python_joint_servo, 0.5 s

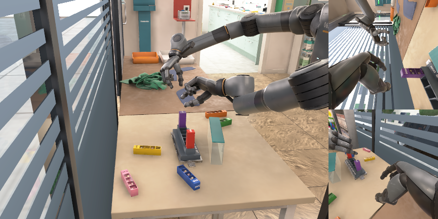R joints 52 70 -73 56 -31 62 125, 605 -338 152, -27 39 -88, 82 57 1, 28, tips 17 16 123, 26 76 125, 6 44 75, -13 40 67. L joints 69 35 -98 100 -26 -51 61, 581 -112 170, 84 3 -54, -24 92 -32, 22, tips 16 -19 124, 26 -73 125, 6 -44 75, -13 -41 66. Torso joints 696. Base. Camera 693 850 552, -3 -91 -40, -100 3 1
right.servo_j([0.914, 1.229, -1.282, 0.973, -0.542, 1.083, 2.184])
right.gripper.move(0.028)
right.move_thumb(0.017, 0.016, 0.123)
right.move_index(0.026, 0.076, 0.125)
right.move_middle(0.006, 0.044, 0.075)
right.move_ring(-0.013, 0.040, 0.067)
left.servo_j([1.201, 0.609, -1.717, 1.744, -0.458, -0.883, 1.071])
left.gripper.move(0.022)
left.move_thumb(0.016, -0.019, 0.124)
left.move_index(0.026, -0.073, 0.125)
left.move_middle(0.006, -0.044, 0.075)
left.move_ring(-0.013, -0.041, 0.066)
torso.move(0.696)
base.move(0.000, 0.000, 0.000)

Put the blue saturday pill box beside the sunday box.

right.servo_j([0.913, 1.230, -1.282, 0.974, -0.542, 1.082, 2.184])
right.move_thumb(0.017, 0.015, 0.123)
right.move_ring(-0.013, 0.040, 0.066)
left.servo_j([1.084, 0.713, -1.613, 1.872, -0.418, -1.021, 1.233])
left.gripper.move(0.028)
left.move_thumb(0.016, -0.015, 0.124)
left.move_index(0.026, -0.077, 0.125)
left.move_middle(0.006, -0.044, 0.074)
left.move_ring(-0.013, -0.041, 0.065)
